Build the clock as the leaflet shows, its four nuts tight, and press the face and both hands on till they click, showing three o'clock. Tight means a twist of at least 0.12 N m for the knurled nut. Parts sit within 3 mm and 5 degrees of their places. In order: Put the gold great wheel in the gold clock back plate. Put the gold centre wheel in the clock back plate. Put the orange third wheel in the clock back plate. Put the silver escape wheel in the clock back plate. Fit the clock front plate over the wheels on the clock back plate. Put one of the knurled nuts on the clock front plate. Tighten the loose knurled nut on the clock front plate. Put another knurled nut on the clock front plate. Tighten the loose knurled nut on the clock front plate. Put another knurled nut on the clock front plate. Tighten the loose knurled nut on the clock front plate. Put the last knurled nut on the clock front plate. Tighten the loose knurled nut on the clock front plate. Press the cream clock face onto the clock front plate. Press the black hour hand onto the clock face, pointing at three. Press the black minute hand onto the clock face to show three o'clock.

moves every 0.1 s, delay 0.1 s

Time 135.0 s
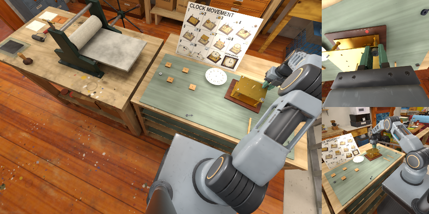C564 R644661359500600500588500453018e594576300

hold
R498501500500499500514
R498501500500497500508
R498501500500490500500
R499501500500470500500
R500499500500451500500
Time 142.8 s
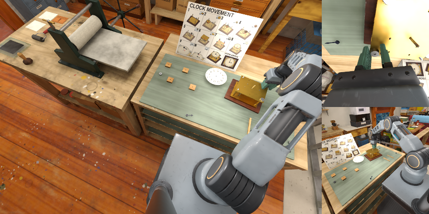C564 R644661359500600500400500494026e594575300

R500500500500441500500
R500500500500441500500
R500500500500441500500
R500500500500442500500
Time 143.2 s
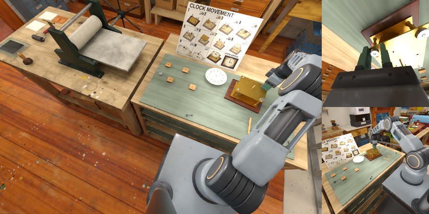C564 R644661359500600500434500425026e594575300

R500500500500442500500
R500500500500446500474
R500500500500469500500
R500500500500497500500
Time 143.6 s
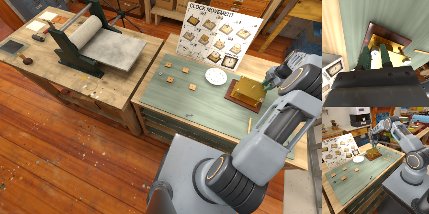C564 R644661359500600500520500402026e594575300

R500500500500527500500
R500500500500549500500
R500500500500557500500
R500500500500558500500
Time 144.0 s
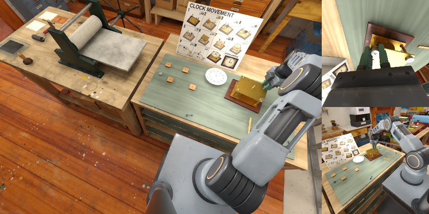C564 R644661359500600500472500404019e594576300

R500500499500559500500
R500500499500559500500
R500500499500559500500
R499500498500559500500
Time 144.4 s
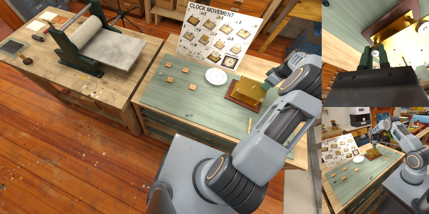C564 R644661359500600500407500462019e594576300

R499501498500559500500
R499501499500559500500
R498501499500559500500
R498501499500559500500
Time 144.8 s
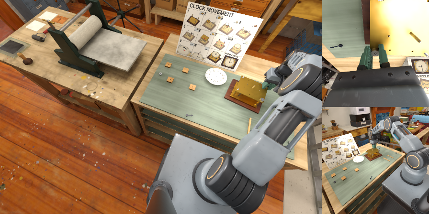C564 R644661359500600500413500549019e594576300

R498501499500559500500
R498501500500559500500
R499501500500559500500
R500501500500559500500
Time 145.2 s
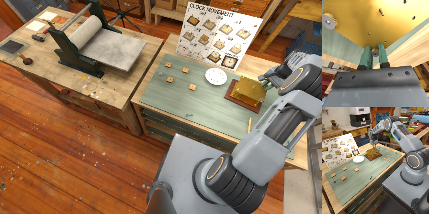C564 R644661359500600500484500599018e594575300

R500501500500559500500
R500501500500559500500
R500501500500560500500
R500501500500559500500
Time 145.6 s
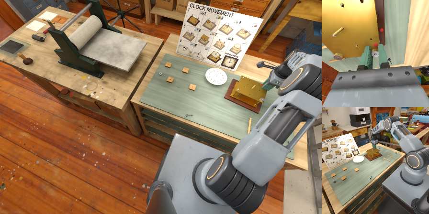C564 R644661359500600500567500574018e594576300

R499501499500559500500
R499501499500559500500
R499501499500559500500
R499501499500555500500
